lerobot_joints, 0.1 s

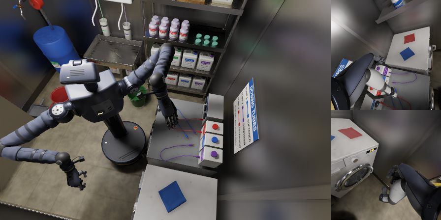R joints 81 83 -94 138 42 -64 93, 439 -287 183, 9 23 -97, 93 -36 0, 17, tips 17 24 106, 17 69 107, 6 44 74, -10 40 66, -22 39 59. L joints -7 128 43 110 113 -75 43, 446 270 523, 0 0 -100, -100 0 0, 96, tips 15 12 123, 21 -106 124, 4 -106 125, -13 -107 122, -28 -104 102. Torso joints 778. Base. Camera 770 51 1303, -41 28 -87, 51 86 4
{"right_j1.pos": 80.6, "right_j2.pos": 83.3, "right_j3.pos": -94.2, "right_j4.pos": 138.1, "right_j5.pos": 41.9, "right_j6.pos": -63.9, "right_j7.pos": 93.2, "right_grip.pos": 18, "right_thumb_x.pos": 17.3, "right_thumb_y.pos": 24.4, "right_thumb_z.pos": 106.2, "right_index_x.pos": 17.0, "right_index_y.pos": 68.9, "right_index_z.pos": 107.3, "right_middle_x.pos": 6.4, "right_middle_y.pos": 43.6, "right_middle_z.pos": 74.1, "right_ring_x.pos": -9.8, "right_ring_y.pos": 40.3, "right_ring_z.pos": 66.0, "right_little_x.pos": -21.7, "right_little_y.pos": 38.8, "right_little_z.pos": 59.2, "left_j1.pos": -6.7, "left_j2.pos": 127.7, "left_j3.pos": 43.0, "left_j4.pos": 110.0, "left_j5.pos": 113.0, "left_j6.pos": -75.0, "left_j7.pos": 43.3, "left_grip.pos": 100, "left_thumb_x.pos": 15.0, "left_thumb_y.pos": 12.0, "left_thumb_z.pos": 123.1, "left_index_x.pos": 21.1, "left_index_y.pos": -105.7, "left_index_z.pos": 124.2, "left_middle_x.pos": 4.0, "left_middle_y.pos": -106.2, "left_middle_z.pos": 125.3, "left_ring_x.pos": -12.6, "left_ring_y.pos": -106.9, "left_ring_z.pos": 121.5, "left_little_x.pos": -28.2, "left_little_y.pos": -104.4, "left_little_z.pos": 102.2, "t1.pos": 777.7, "forward.pos": 0.0, "left.pos": 0.0, "turn_left.pos": 0.0}

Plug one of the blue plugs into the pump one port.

{"right_j1.pos": 80.6, "right_j2.pos": 83.9, "right_j3.pos": -94.2, "right_j4.pos": 138.9, "right_j5.pos": 41.7, "right_j6.pos": -64.0, "right_j7.pos": 93.4, "right_grip.pos": 18, "right_thumb_x.pos": 17.2, "right_thumb_y.pos": 24.4, "right_thumb_z.pos": 106.2, "right_index_x.pos": 16.7, "right_index_y.pos": 69.4, "right_index_z.pos": 107.1, "right_middle_x.pos": 6.4, "right_middle_y.pos": 43.2, "right_middle_z.pos": 73.3, "right_ring_x.pos": -9.9, "right_ring_y.pos": 40.1, "right_ring_z.pos": 65.4, "right_little_x.pos": -21.1, "right_little_y.pos": 38.8, "right_little_z.pos": 58.9, "left_j1.pos": -5.9, "left_j2.pos": 127.3, "left_j3.pos": 43.0, "left_j4.pos": 110.6, "left_j5.pos": 113.0, "left_j6.pos": -75.5, "left_j7.pos": 43.6, "left_grip.pos": 100, "left_thumb_x.pos": 15.0, "left_thumb_y.pos": 12.0, "left_thumb_z.pos": 123.1, "left_index_x.pos": 21.1, "left_index_y.pos": -105.6, "left_index_z.pos": 124.2, "left_middle_x.pos": 4.0, "left_middle_y.pos": -106.2, "left_middle_z.pos": 125.3, "left_ring_x.pos": -12.6, "left_ring_y.pos": -106.9, "left_ring_z.pos": 121.5, "left_little_x.pos": -28.2, "left_little_y.pos": -104.4, "left_little_z.pos": 102.2, "t1.pos": 777.7, "forward.pos": 38.6, "left.pos": 0.0, "turn_left.pos": 0.1}
